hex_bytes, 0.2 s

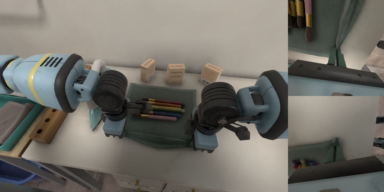R 160 442 186, 0 100 1, -15 1 -99, 5. L -74 441 224, 1 100 0, -15 0 -99, 4. Base. Head 9 49. Camera 1277, 0 75 66, 100 0 0

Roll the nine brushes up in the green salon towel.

800800800800800800F01800800800800800800F94800800800800800
